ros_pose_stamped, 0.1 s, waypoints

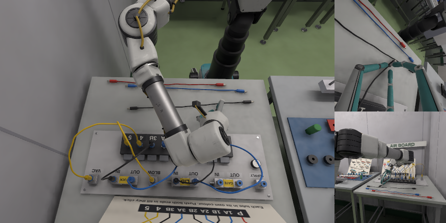R 471 -191 32, -61 31 -73, 7 94 34, 16, tips 0 -14 200, 13 7 199, -12 7 199. Base. Camera 762 -381 654, -43 0 -90, 3 100 -1
pose: {position: {x: 0.4710, y: -0.1911, z: 0.0320}, orientation: {x: 0.025, y: -0.929, z: -0.177, w: 0.323}}
gripper: {position: 0.0159}
thumb: {thumb_x: 0.0000, thumb_y: -0.0143, thumb_z: 0.1996}
index: {index_x: 0.0126, index_y: 0.0068, index_z: 0.1994}
middle: {middle_x: -0.0124, middle_y: 0.0074, middle_z: 0.1993}
base: {forward: 0.0000, left: 0.0000, turn_left: 0.000}

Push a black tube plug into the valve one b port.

pose: {position: {x: 0.4710, y: -0.1903, z: 0.0195}, orientation: {x: 0.024, y: -0.929, z: -0.177, w: 0.323}}
gripper: {position: 0.0152}
thumb: {thumb_x: 0.0000, thumb_y: -0.0142, thumb_z: 0.1996}
index: {index_x: 0.0127, index_y: 0.0068, index_z: 0.1993}
middle: {middle_x: -0.0122, middle_y: 0.0074, middle_z: 0.1994}
base: {forward: 0.0000, left: 0.0003, turn_left: 0.000}
